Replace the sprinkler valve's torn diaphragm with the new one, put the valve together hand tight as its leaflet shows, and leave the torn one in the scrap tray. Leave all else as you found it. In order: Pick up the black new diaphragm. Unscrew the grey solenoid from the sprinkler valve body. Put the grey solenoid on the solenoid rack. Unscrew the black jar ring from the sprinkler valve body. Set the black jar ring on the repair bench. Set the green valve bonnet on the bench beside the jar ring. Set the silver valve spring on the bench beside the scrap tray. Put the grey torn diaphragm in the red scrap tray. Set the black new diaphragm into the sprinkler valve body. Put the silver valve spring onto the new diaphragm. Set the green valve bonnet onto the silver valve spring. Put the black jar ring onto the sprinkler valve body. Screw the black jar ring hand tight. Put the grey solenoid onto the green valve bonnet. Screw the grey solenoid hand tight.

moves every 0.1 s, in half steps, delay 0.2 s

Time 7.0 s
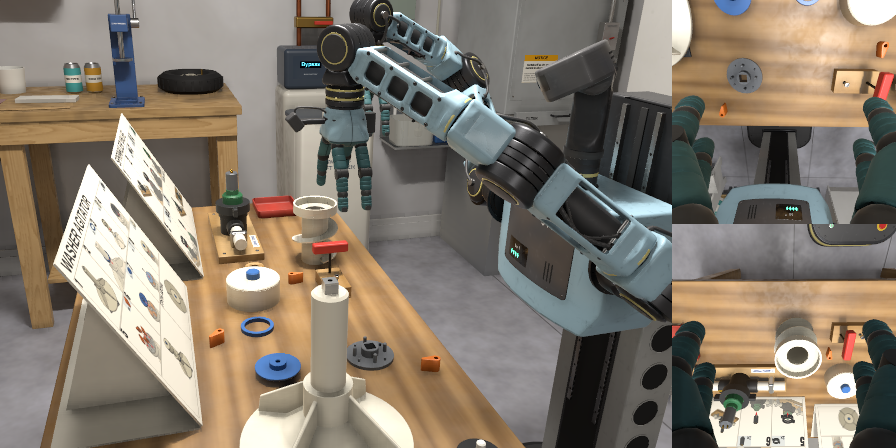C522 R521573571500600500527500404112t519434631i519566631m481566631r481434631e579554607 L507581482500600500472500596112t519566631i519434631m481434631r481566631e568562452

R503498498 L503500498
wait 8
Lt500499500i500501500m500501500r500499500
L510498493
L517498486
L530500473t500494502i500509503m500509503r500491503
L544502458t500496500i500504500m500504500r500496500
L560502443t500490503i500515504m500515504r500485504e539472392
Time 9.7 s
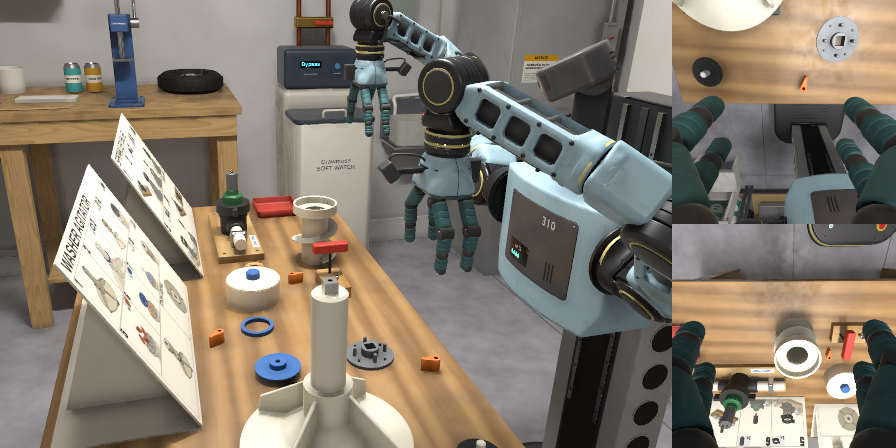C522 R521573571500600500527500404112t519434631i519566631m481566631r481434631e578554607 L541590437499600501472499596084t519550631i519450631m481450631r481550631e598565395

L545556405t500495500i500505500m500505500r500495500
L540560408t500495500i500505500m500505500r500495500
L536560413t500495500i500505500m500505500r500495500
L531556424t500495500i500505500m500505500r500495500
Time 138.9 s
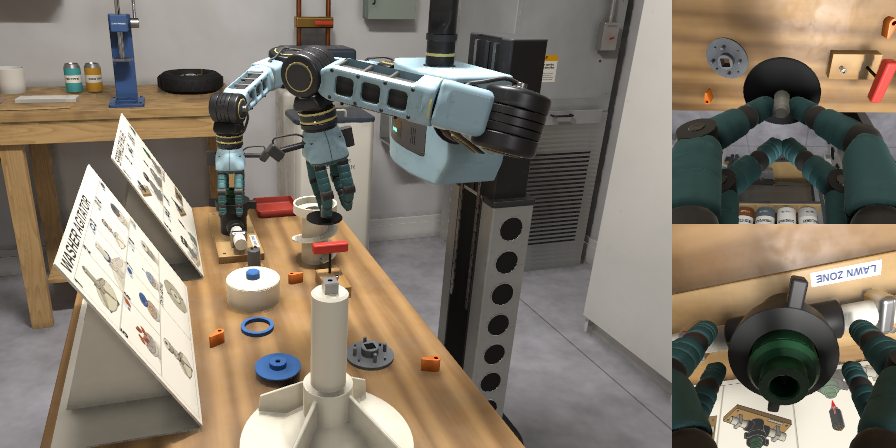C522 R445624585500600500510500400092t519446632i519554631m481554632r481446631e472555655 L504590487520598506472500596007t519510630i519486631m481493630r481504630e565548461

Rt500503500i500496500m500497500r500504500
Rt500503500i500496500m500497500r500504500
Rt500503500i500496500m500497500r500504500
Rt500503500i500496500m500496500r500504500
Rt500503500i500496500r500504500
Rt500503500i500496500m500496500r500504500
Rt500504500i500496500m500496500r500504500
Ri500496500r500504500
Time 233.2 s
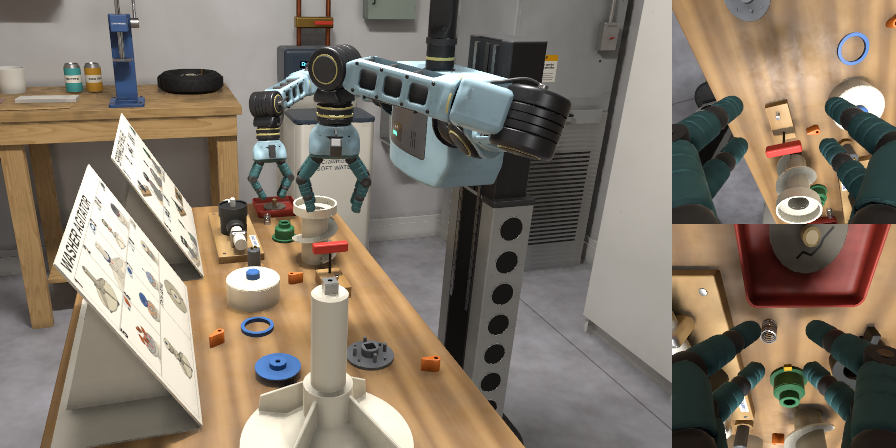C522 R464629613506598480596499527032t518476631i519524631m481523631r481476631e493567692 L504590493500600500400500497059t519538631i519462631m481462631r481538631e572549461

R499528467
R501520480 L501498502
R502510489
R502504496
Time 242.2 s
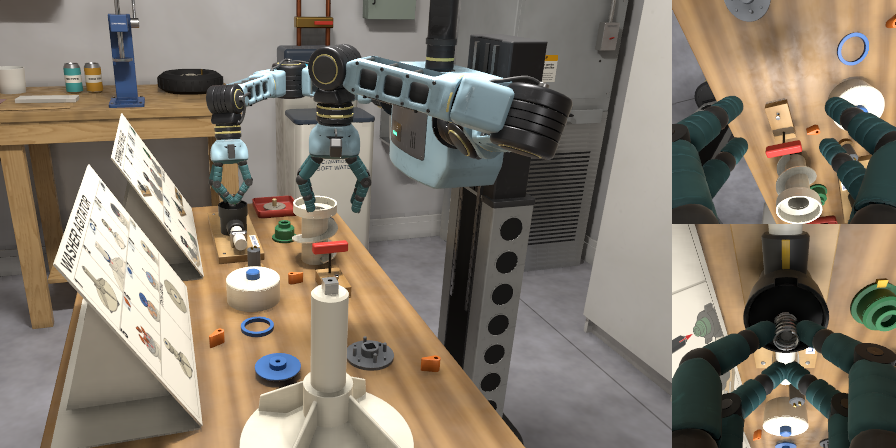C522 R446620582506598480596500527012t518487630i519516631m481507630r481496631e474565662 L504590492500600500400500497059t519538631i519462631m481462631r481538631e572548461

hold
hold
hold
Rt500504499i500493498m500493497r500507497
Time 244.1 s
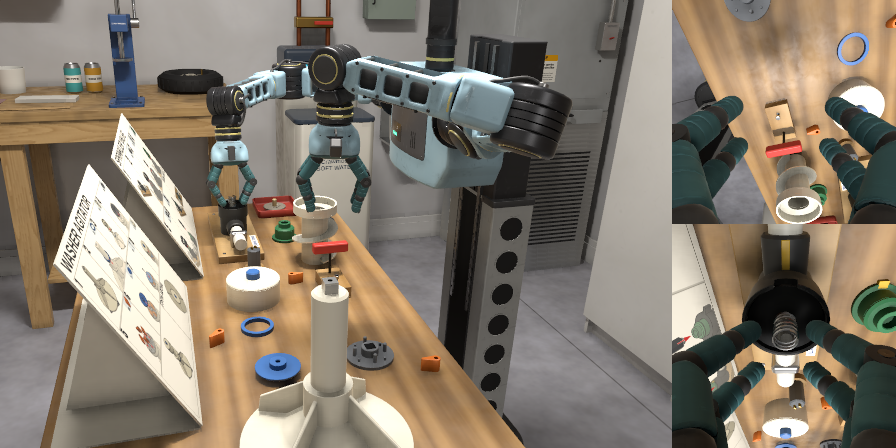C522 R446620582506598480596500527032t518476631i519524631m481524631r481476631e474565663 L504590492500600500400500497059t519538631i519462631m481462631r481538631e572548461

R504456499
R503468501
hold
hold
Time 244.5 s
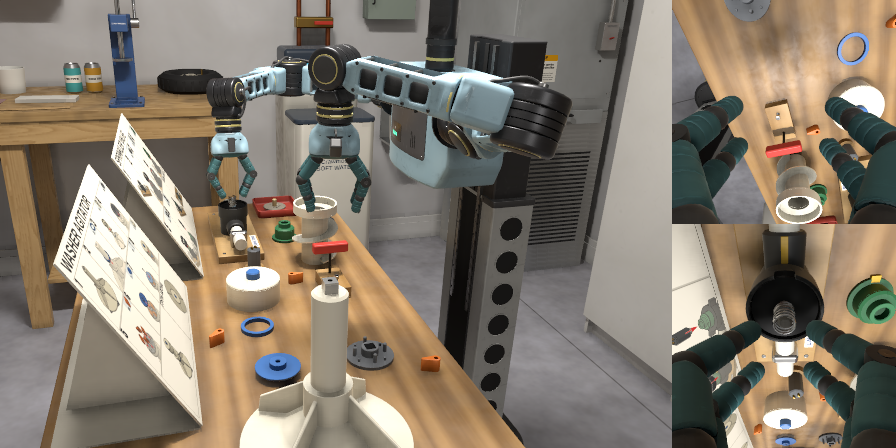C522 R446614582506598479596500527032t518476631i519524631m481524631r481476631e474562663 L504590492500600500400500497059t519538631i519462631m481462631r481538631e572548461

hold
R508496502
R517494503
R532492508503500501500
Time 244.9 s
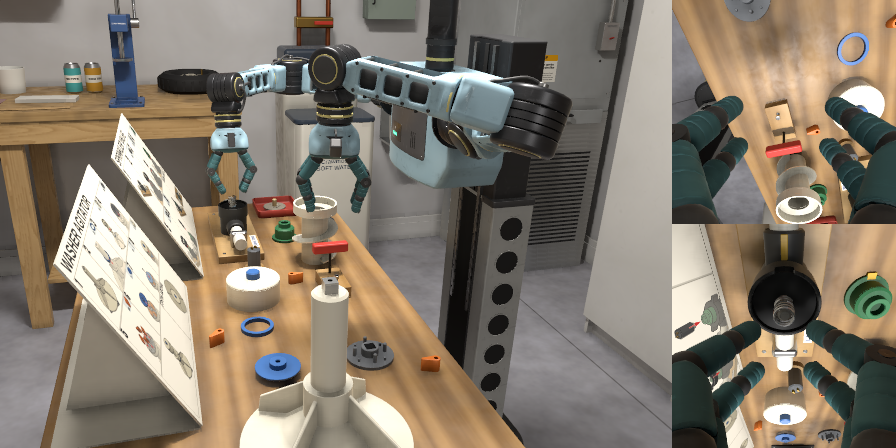C522 R446613582506598480596500527032t518476631i519524631m481524631r481476631e474562663 L504590492500600500400500497059t519538631i519462631m481462631r481538631e572548461

R547492512507500503500t500498500i500502500m500502500r500498500e504486509
R568498515512500504500
R582508515517500503500t500494500i500506500m500506500r500494500
R591524514519500504500t500494500i500507500m500507500r500493500
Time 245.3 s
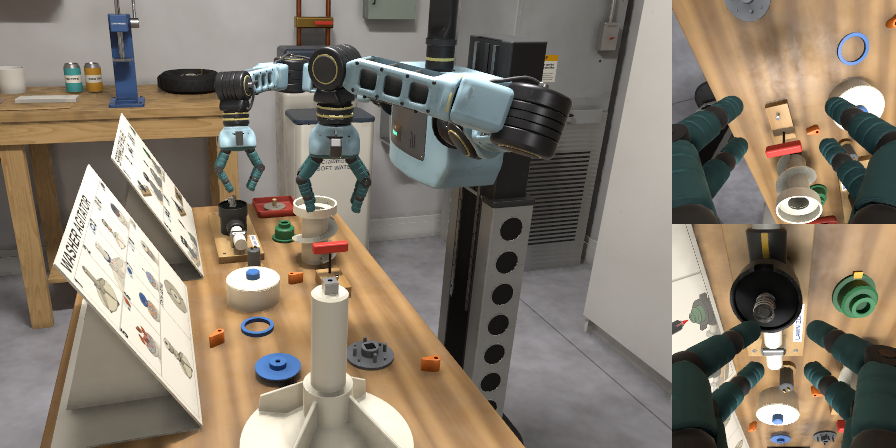C522 R451612583505598482596500527034t518475631i519525631m481525631r481475631e474561664 L504590492500600500400500497059t519538631i519462631m481462631r481538631e572548461

R591538514522500504500
R583552512521500506500t500492500i500508500m500509500r500492500
R570560511519500504500t500495500i500506500m500506500r500494500
R550564510t500493500i500507500m500507500r500493500
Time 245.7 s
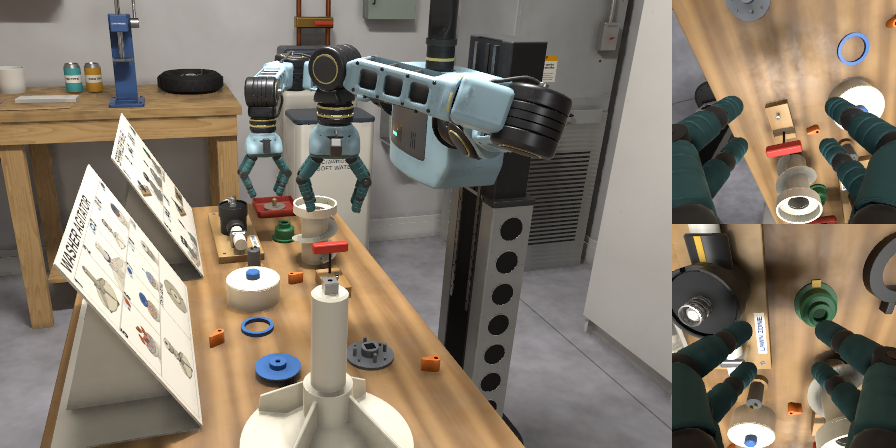C522 R468618585501600494596501527048t518468631i519532631m481532631r481468631e474560664 L504590492500600500400500497059t519538631i519462631m481462631r481538631e572548461

R534558508507498500500t500496500
R519546507
R511532505
R506518501
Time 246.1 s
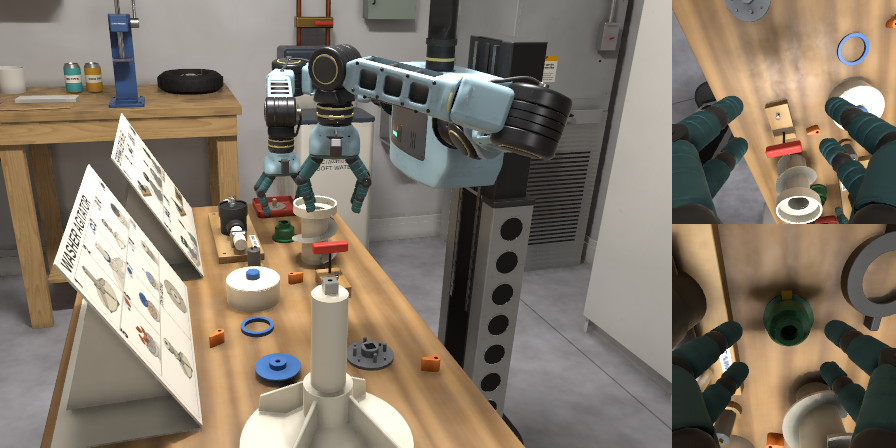C522 R474627586500600500596500527060t518462631i519538631m481538631r481462631e474563662 L504590492500600500400500497059t519538631i519462631m481462631r481538631e572548461

hold
R501502502
hold
hold
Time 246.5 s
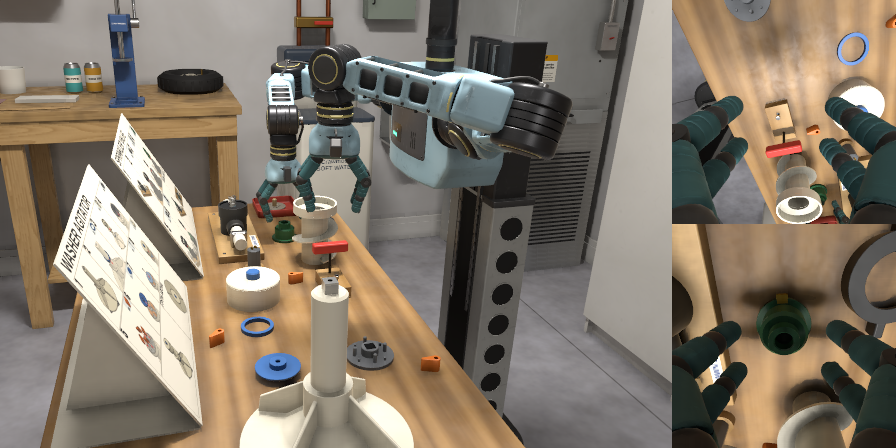C522 R475630586500600500596499527061t518461631i519539631m481539631r481461631e473565661 L504590492500600500400500497059t519538631i519462631m481462631r481538631e572548461

R501506502
R501514502
R503526501
R503534501e498508494
R503540501
R500540500i500499500m500499500
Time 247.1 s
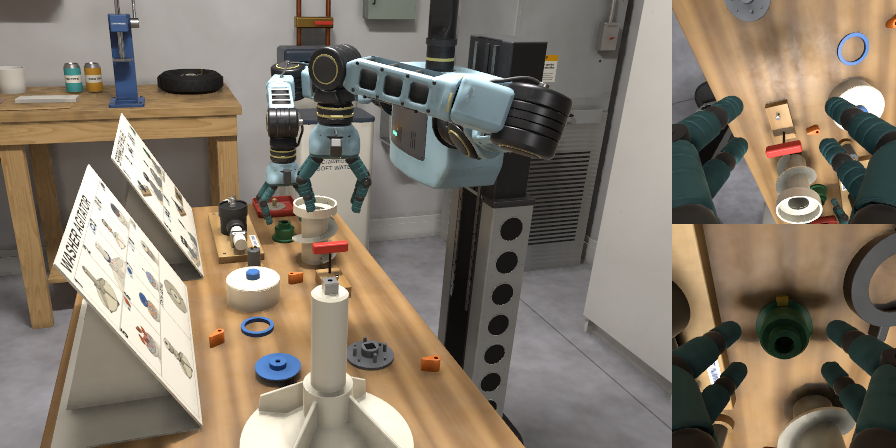C522 R475633586501600500596499527061t518461631i519539631m481539631r481461631e473566661 L504590492500600500400500497059t519538631i519462631m481462631r481538631e572548461

R500534500t500504500i500494500m500494500r500506500
R500526500t500503500i500497500m500497500r500503500
Rt500504500i500494500m500494500r500506500
Rt500501500i500501500m500501500r500500499
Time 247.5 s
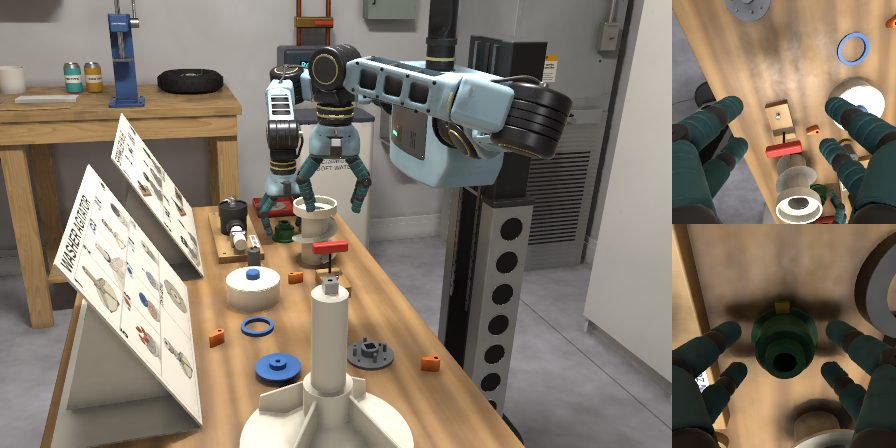C522 R475640586501600500596499527057t518463631i519536631m481536631r481463631e473568660 L504590492500600500400500497059t519538631i519462631m481462631r481538631e572548461

Ri500501500m500501500r500499500
Rt500499500
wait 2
Rt500505500i500495500m500495500r500505500
hold
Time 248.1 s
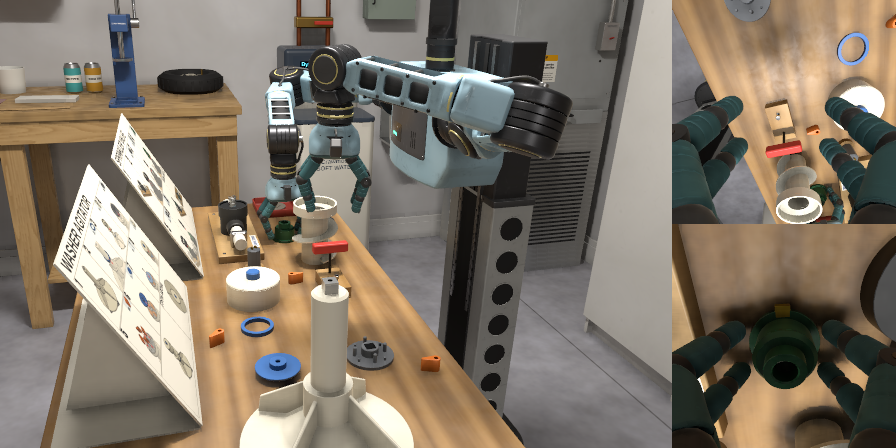C522 R475641586500600500596499527055t518464631i519536631m481536631r481464631e473569660 L504590492500600500400500497059t519538631i519462631m481462631r481538631e572548461

Rt500505500i500495500m500495500r500505500
Rt500505500i500495500m500495500r500505500
Rt500505500i500495500m500495500r500505500
Rt500505500i500495500m500495500r500505500
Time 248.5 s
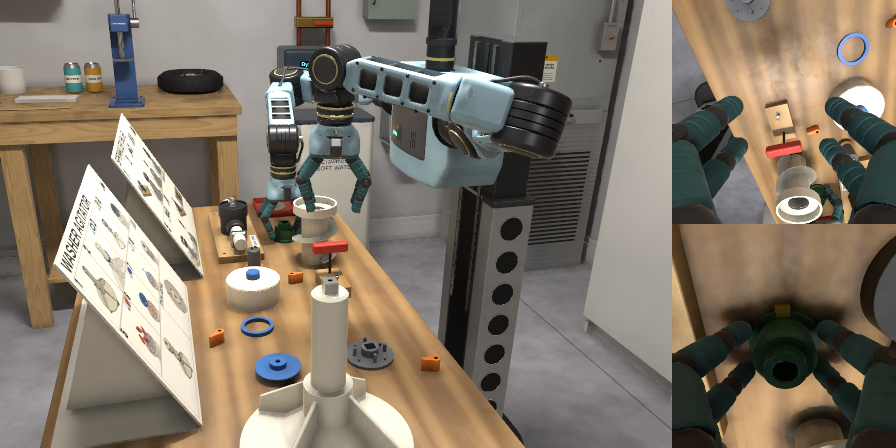C522 R475641586500600500596499527044t518470631i519530631m481530631r481469631e473569660 L504590492500600500400500497059t519538631i519462631m481462631r481538631e572548461

Rt500505500i500495500m500495500r500506500
Rt500505500i500495500m500495500r500506500
Rt500505500i500495500m500495500r500506500
Rt500501500i500495500m500495500r500506500
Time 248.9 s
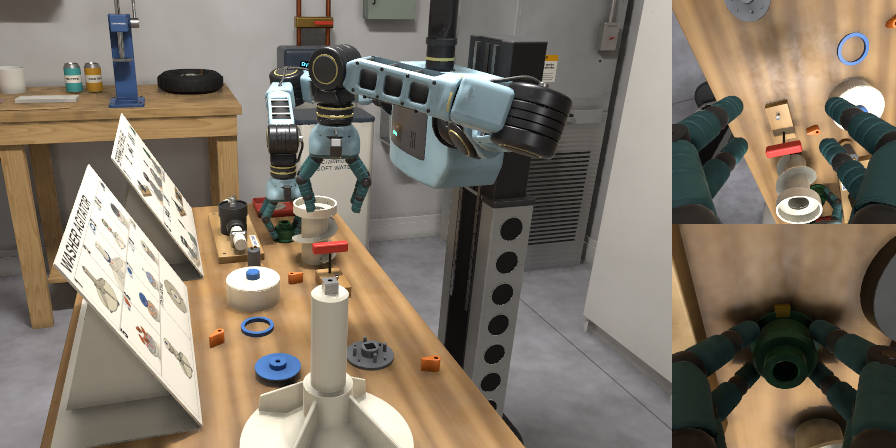C522 R475641586500600500596499527032t518476631i519525631m481525631r481476631e473569660 L504590492500600500400500497059t519538631i519462631m481462631r481538631e572548461

Rt500501500i500498500m500499500r500502500
Rt500509497i500488496m500488496r500512496
Rt500516494i500477491m500477491r500523490
Rt500518493i500474489m500474489r500526488
Rt500516494m500475490r500524490
Rt500513496i500479492m500479492r500519493
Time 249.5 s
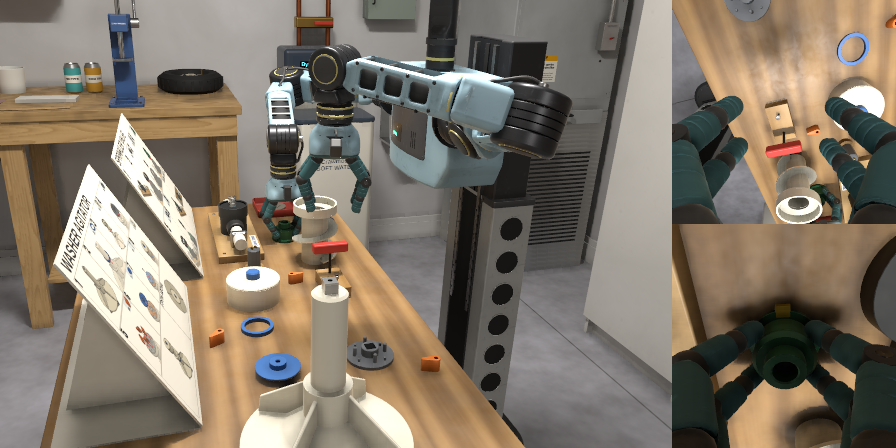C522 R475641586500600500596499527027t519479630i519522631m481522631r481480631e473569660 L504590492500600500400500497059t519538631i519462631m481462631r481538631e572548461

Rt500512496
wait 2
R501494502
R501486502
R501470502500502500500
R499454503
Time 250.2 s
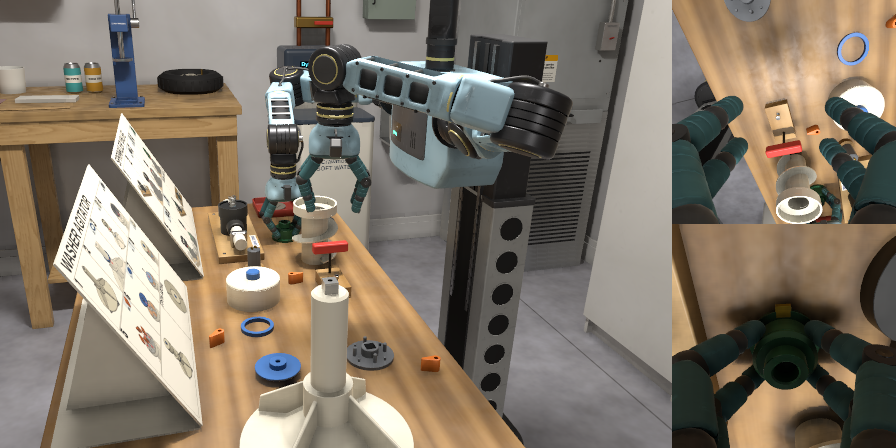C522 R475641586500600500596499527027t519479630i519522631m481522631r481480631e473569660 L504590492500600500400500497059t519538631i519462631m481462631r481538631e572548461

R497436502500502500500
R489422502500502500500
R479414502500502500500t499514495i500476490m500477491r500522491
R468414502500502500500t499516494i500473488m500474489r500525489
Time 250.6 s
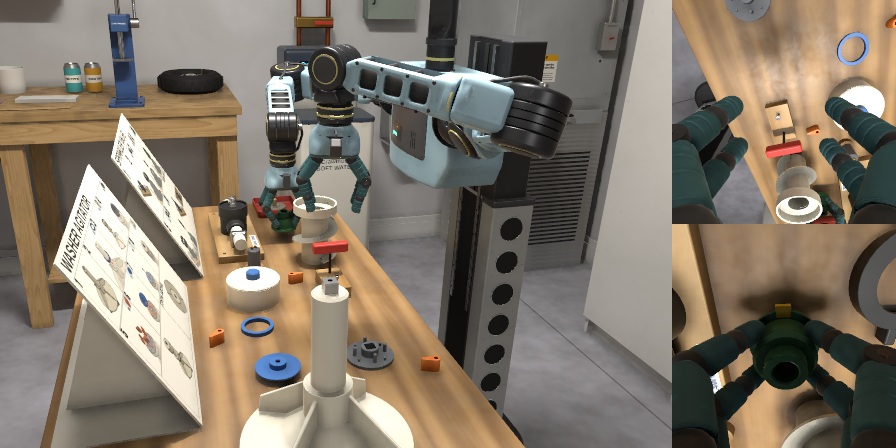C522 R474631586500600500597500526027t519479630i519522631m481522631r481480631e473564661 L504590492500600500400500497059t519538631i519462631m481462631r481538631e572548461

R458418502500504500500t499518494i500471487m500471488r500527488
R450426500m500471487
R438436501
R430446499500502500500
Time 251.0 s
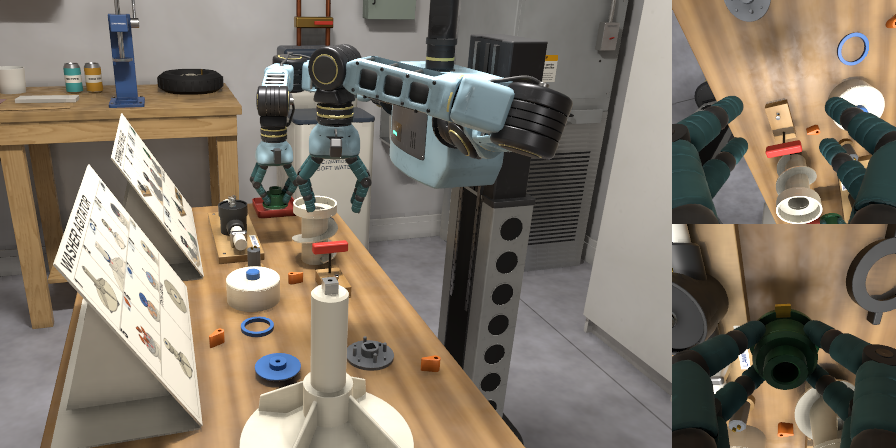C522 R468617586500600500597500524026t519479630i519522631m481522631r481480631e474559662 L504590492500600500400500497059t519538631i519462631m481462631r481538631e572548461

R421460500
R418474499499504503500
R427492498
R438504498e496498479
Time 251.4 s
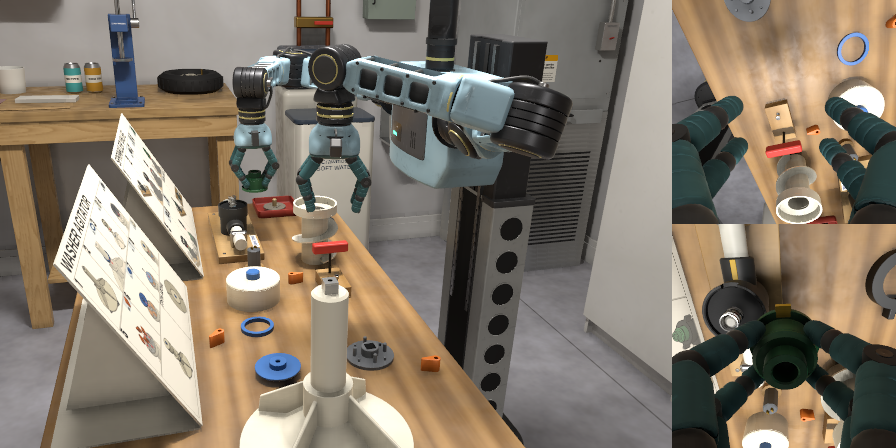C522 R455609586501600500597499523026t519479630i519522631m481522631r481480631e473557660 L504590492500600500400500497059t519538631i519462631m481462631r481538631e572548461

R457512500
R472512502
R487506502
Rt499512496i501479492m501480492r501519492
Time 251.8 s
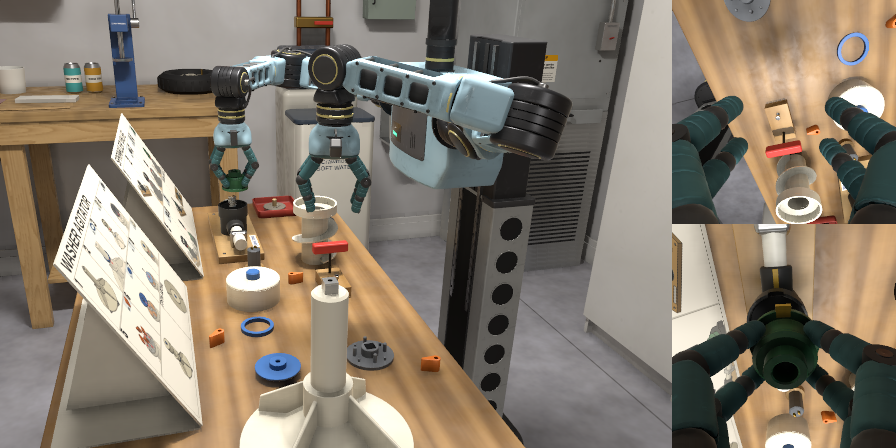C522 R446610586500600500597500522026t519479630i519522631m481522631r481480631e473557657 L504590492500600500400500497059t519538631i519462631m481462631r481538631e572548461

Ri501479492m501480493r501519493
Ri501479492m501480493r501519493
Ri501479492m501480492r501519493
hold
R501500502
R503502501
R503506501
R503508501
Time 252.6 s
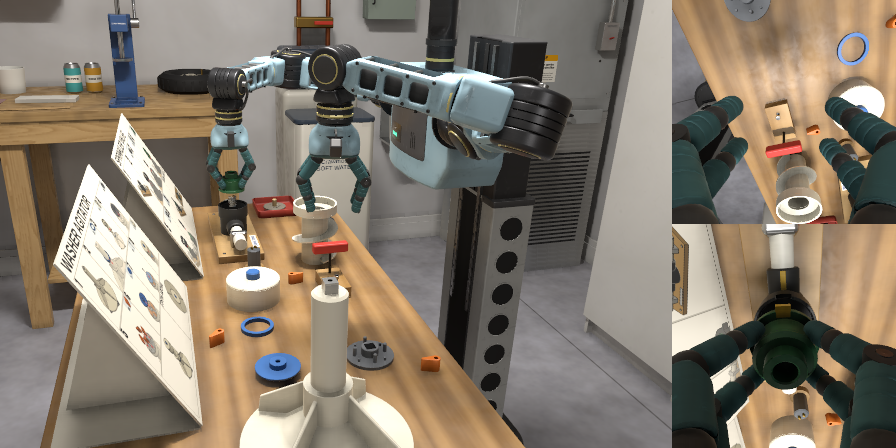C522 R445611586500600500597501522027t519479630i519522631m481522631r481480631e473557657 L504590492500600500400500497059t519538631i519462631m481462631r481538631e572548461

R503510501
R503510501
R503510501
R503508501
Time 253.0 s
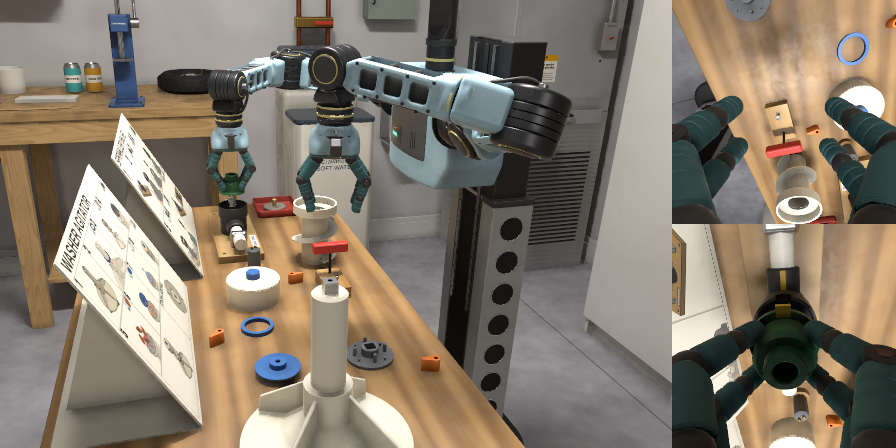C522 R445612585500600500597501522027t519479630i519522631m481522631r481480631e473557657 L504590492500600500400500497059t519538631i519462631m481462631r481538631e572548461

R503508501
R501508502
R501510502
R501510502
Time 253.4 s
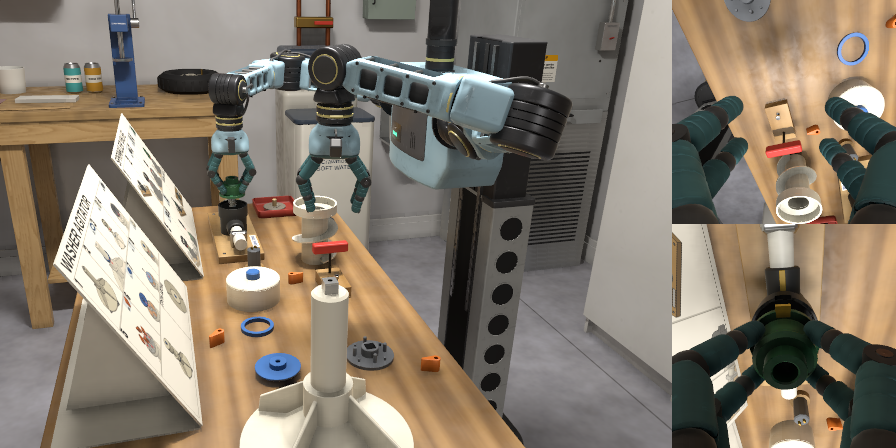C522 R445614585500600500597500522027t519479630i519522631m481522631r481480631e473558657 L504590492500600500400500497059t519538631i519462631m481462631r481538631e572548461

R501510502
R501510502
R502510503
R504510502
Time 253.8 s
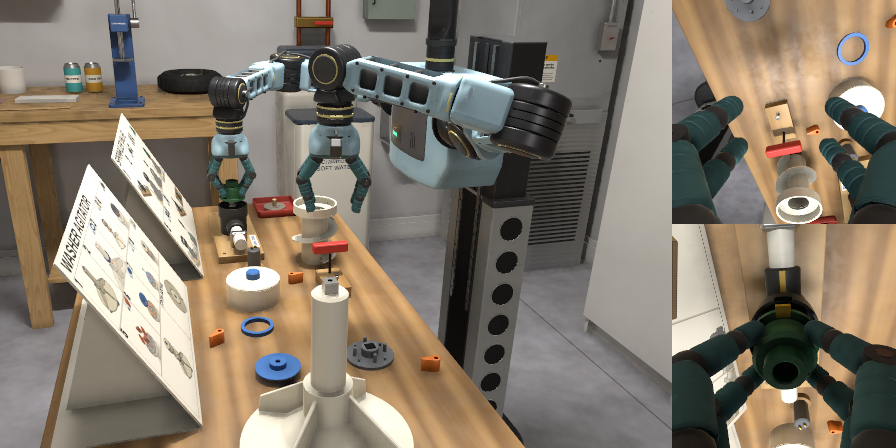C522 R445616585500600500597500522027t519479630i519522631m481522631r481480631e472559657 L504590492500600500400500497059t519538631i519462631m481462631r481538631e572548461

R504508502
R503508501
R501506502
R501506502
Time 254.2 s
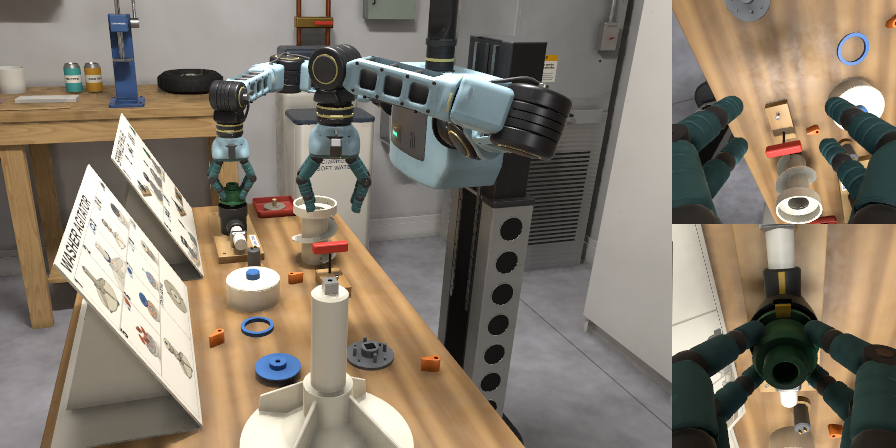C522 R445618585500600500597501522027t519479630i519522631m481522631r481480631e472560657 L504590492500600500400500497059t519538631i519462631m481462631r481538631e572548461

R502506503
hold
R501504502
R501504502
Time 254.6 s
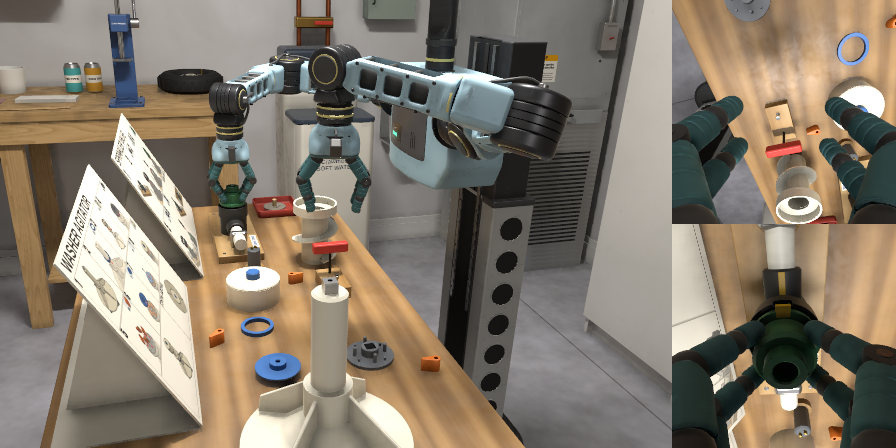C522 R445619585500600500597500522027t519479630i519522631m481522631r481480631e472560657 L504590492500600500400500497059t519538631i519462631m481462631r481538631e572548461

R501504502
R501504502
hold
R501502502
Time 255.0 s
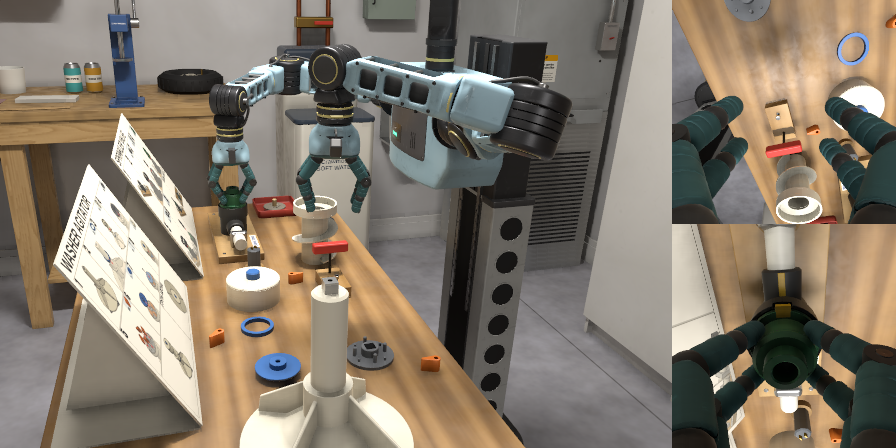C522 R445620585500600500597500522027t519479630i519522631m481522631r481480631e472561657 L504590492500600500400500497059t519538631i519462631m481462631r481538631e572548461

R501502502
R501504502
hold
hold
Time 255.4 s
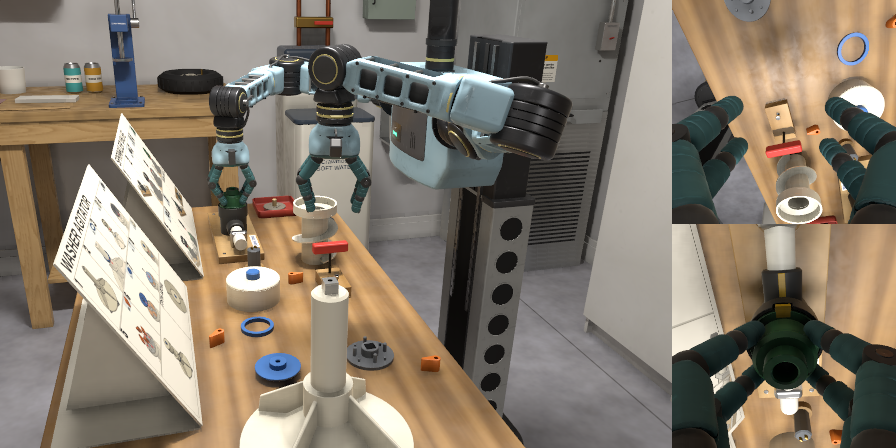C522 R445621585500600500597500522027t519479630i519522631m481522631r481480631e472561657 L504590492500600500400500497059t519538631i519462631m481462631r481538631e572548461

R501498502t500515495i501475490m501476490r501523490
Rt500516494i501474488m501474489r501525489
Ri501474488m501475489r501525489
Rt499516495i501474489m501475490r501525490
Ri501474489m501475489r501525489
hold
R502500503t499514495i501478491m501478491r501521491
Rt500506498i500490497m500491497r500509497
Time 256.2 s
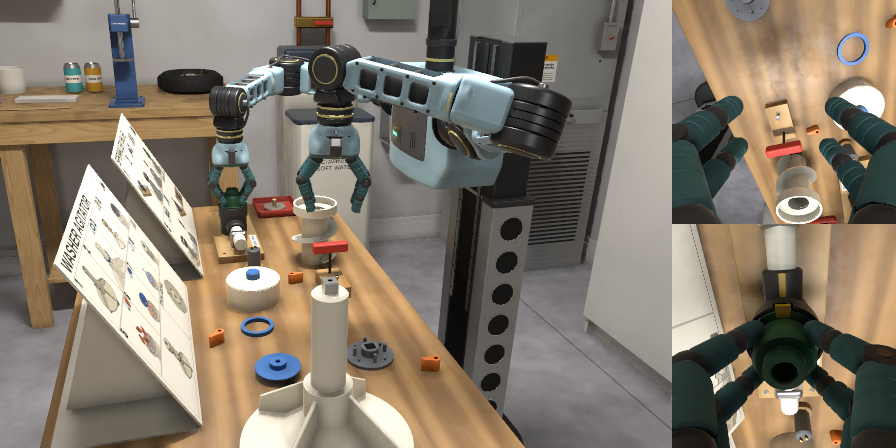C522 R445621585500600500597500522026t519479631i519522631m481521630r481480631e472561657 L504590492500600500400500497059t519538631i519462631m481462631r481538631e572548461

Rt500499500i500501500m500501500r500499500
Rt500497500i500503500m500503500r500497500
Rt500496500i500505500m500504500r500496500
Rt500489500i500511500m500512500r500488500
Rt500489500i500510500r500488500
Rt500493500i500507500m500507500r500492500
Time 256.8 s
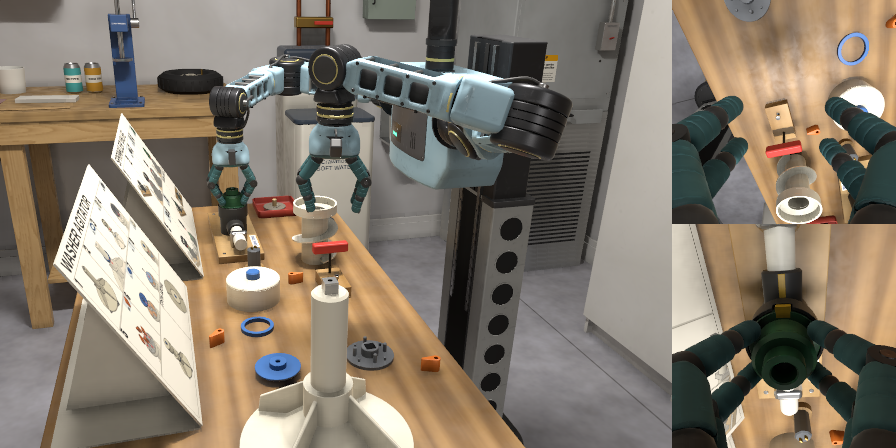C522 R445621585500600500597500522038t519473631i519527631m481527631r481474631e472561657 L504590492500600500400500497059t519538631i519462631m481462631r481538631e572548461

hold
hold
Rt500496500i500504500m500504500r500496500
R501498502
R501496502
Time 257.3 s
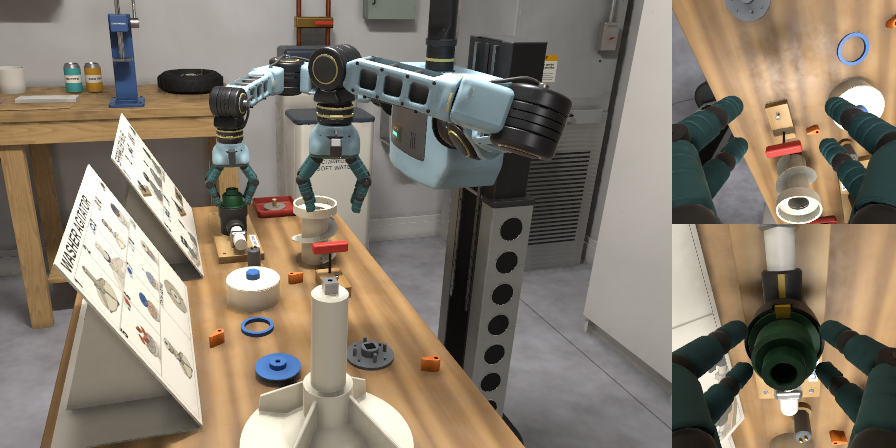C522 R445621585500600500597501522052t519466631i519534631m481534631r481466631e472561657 L504590492500600500400500497059t519538631i519462631m481462631r481538631e572548461

R500488500t500498500i500503500m500503500r500497500
R501478502
R500460500
R501444502
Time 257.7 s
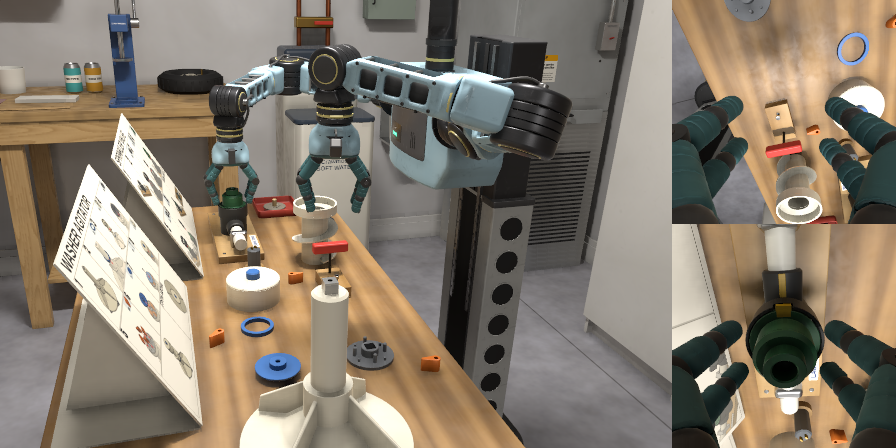C522 R445619585500600500597501522060t519462631i519538631m481538631r481462631e472561657 L504590492500600500400500497059t519538631i519462631m481462631r481538631e572548461

R500450500
R501468502
hold
hold
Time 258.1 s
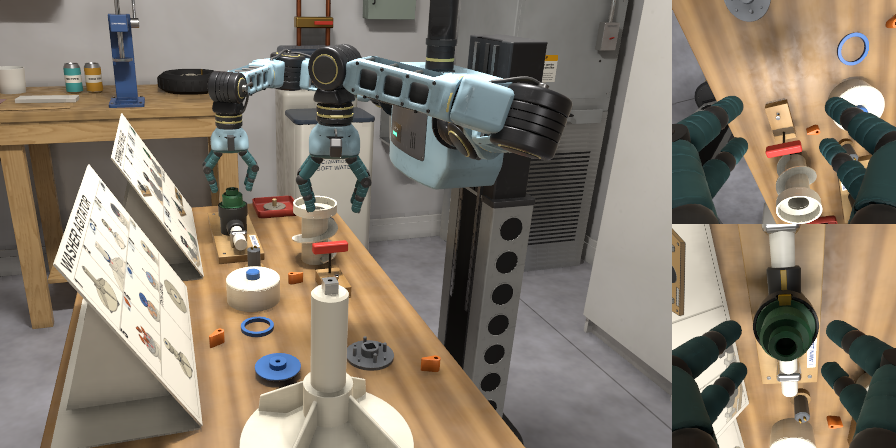C522 R445612585499600500597501522061t519461631i519539631m481539631r481461631e473558657 L504590492500600500400500497059t519538631i519462631m481462631r481538631e572548461

hold
R504498502500498500500
R507496503500494500500
R511494505500486500500
R516492509500476500500
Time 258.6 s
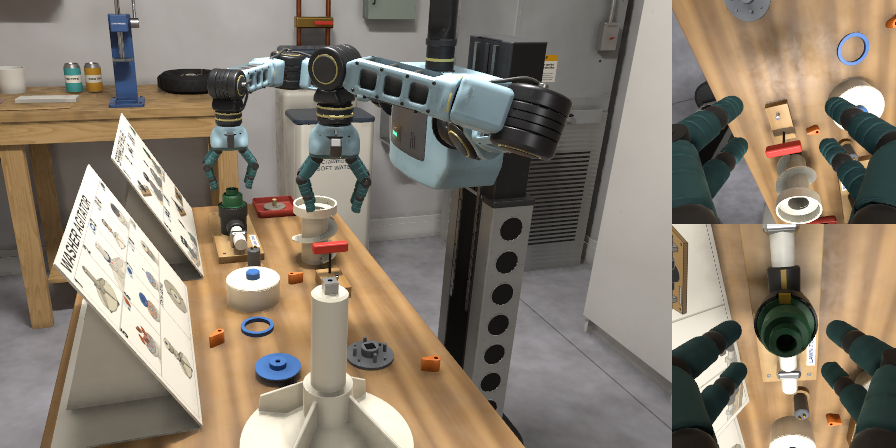C522 R445611585500600500597500523061t519461631i519539631m481539631r481461631e473557656 L504590492500600500400500497059t519538631i519462631m481462631r481538631e572548461

R522490512500466500500
R528488513500460500500
R532490515500456500500
R534492516500454500500
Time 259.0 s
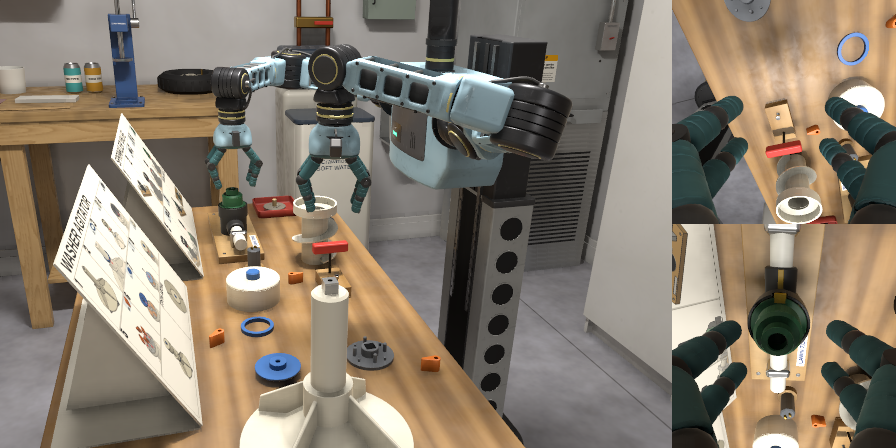C522 R447610586500600500594500534061t519461631i519539631m481539631r481461631e473557658 L504590492500600500400500497059t519538631i519462631m481462631r481538631e572548461

R534496516500452500500
R534498516502452499500t499499500r500499500
R534500516502452499500
R533500517502452499500t500498500i500502500m500502500r500498500
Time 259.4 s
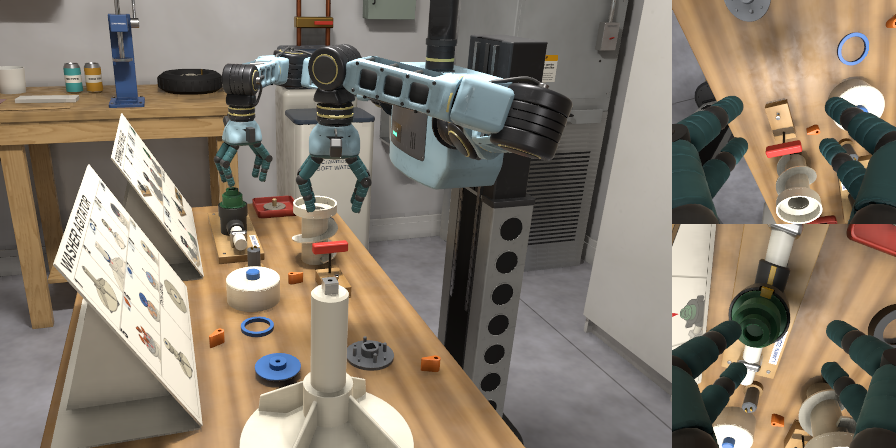C522 R453609588499600500579501561061t519461631i519539631m481539631r481461631e474557662 L504590492500600500400500497059t519538631i519462631m481462631r481538631e572548461

R533502517499452498500
R533502517499452498500t500497500i500503500m500503500r500497500
R536504517499452498500r500498500
R536504517502452499500t500497500i500503500m500503500r500497500
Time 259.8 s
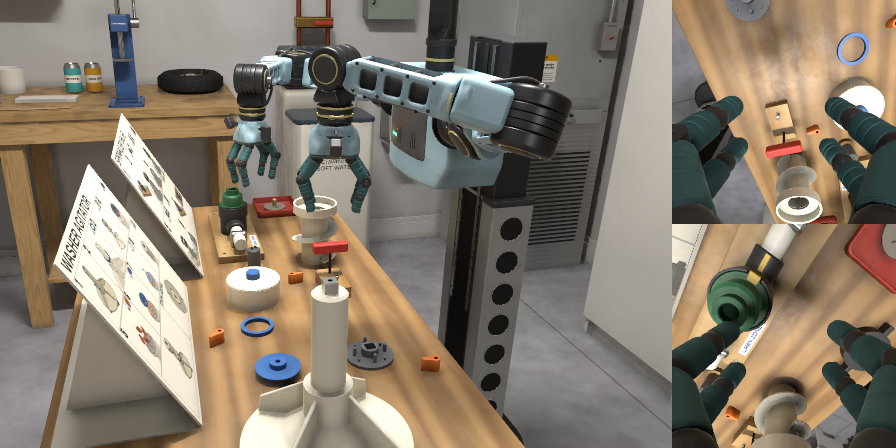C522 R458609591500600500559500581064t519460631i519540631m481540631r481460631e475558666 L504590492500600500400500497059t519538631i519462631m481462631r481538631e572548461

R536504517502452499500r500498500
R534504516502452499500t500498500i500503500m500503500r500497500e507496517
R533504517500452500500r500498500
R534504516500452500500t500498500i500503500m500503500r500497500
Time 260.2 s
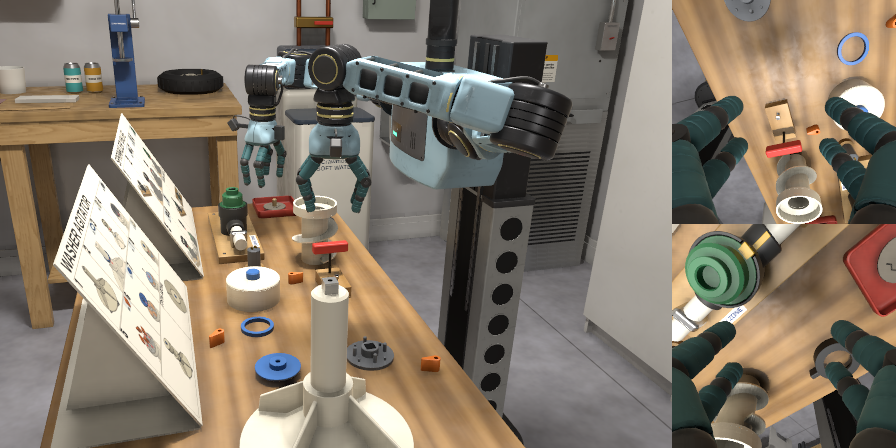C522 R463610593500600500537500593069t519457631i519542631m481542631r481457631e476558668 L504590492500600500400500497059t519538631i519462631m481462631r481538631e572548461

R534506516500452500500r500498500
R533506514500452500500t500497500i500503500m500503500r500497500
R533506514500452500500r500498500
R533504514501452497500t500497500i500503500m500503500r500497500
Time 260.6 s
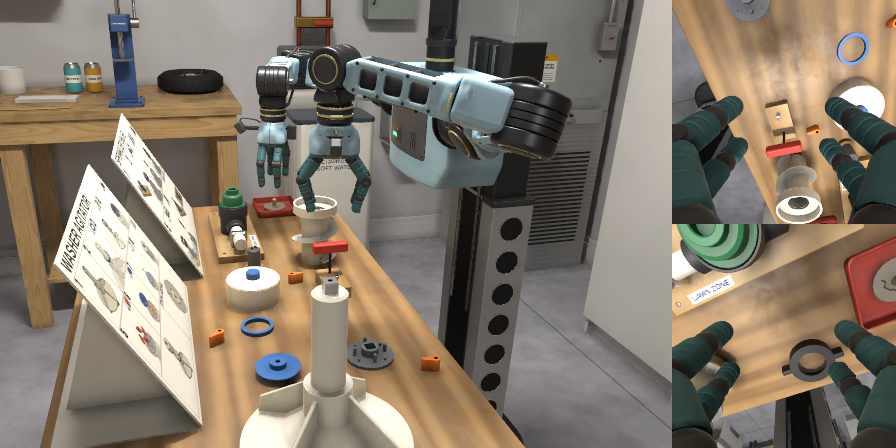C522 R469611596500600500510500600074t519455631i519545631m481545631r481455631e478558671 L504590492500600500400500497059t519538631i519462631m481462631r481538631e572548461

R533504514501452497500r500498500
R533504514502452499500t500498500i500503500m500503500r500497500
R532506512500454500500i500502500r500498500
R532508512500454500500t500498500i500502500m500503500r500497500
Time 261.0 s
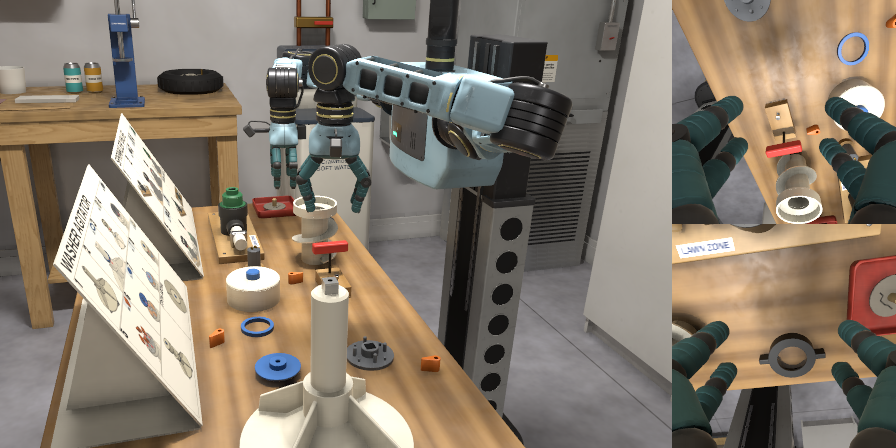C522 R475612598500600500477500597080t519452631i519548631m481548631r481452631e479559674 L504590492500600500400500497059t519538631i519462631m481462631r481538631e572548461

R534510511500452500500i500502500r500498500
R535512513500452500500t500497500i500503500m500502500r500497500
R534514511500452500500r500498500
R534514511499452498500t500497500i500503500m500503500r500497500
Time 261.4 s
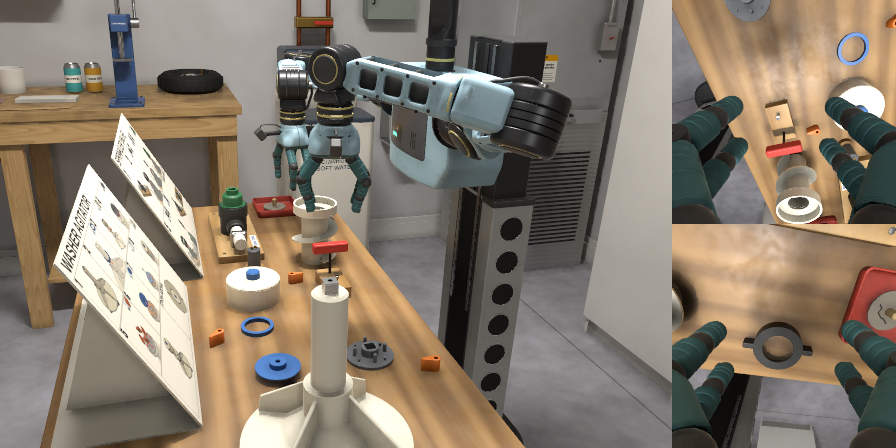C522 R480613599500600500451500587084t519450631i519550631m481551631r481450631e480561676 L504590492500600500400500497059t519538631i519462631m481462631r481538631e572548461

R533514509501452497500i500502500m500502500r500498500
R530516509501452497500t500498500i500502500m500503500r500497500e502502503
R528518510500452500500i500502500r500498500
R528520510500452500500t500498500i500502500m500502500
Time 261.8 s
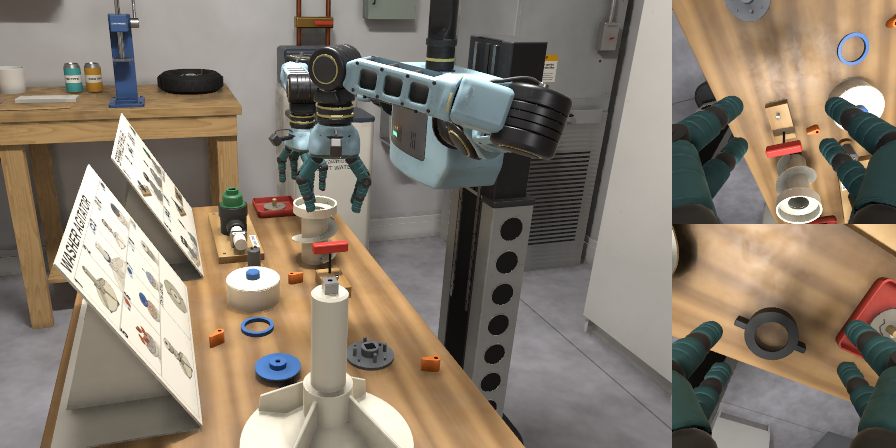C522 R486616601500600500429500570090t519447631i519553631m481553631r481447631e480562677 L504590492500600500400500497059t519538631i519462631m481462631r481538631e572548461

R528522510500452500500t500499500
R527524508500452500500
R524526508500452500500
R522526507500452500500
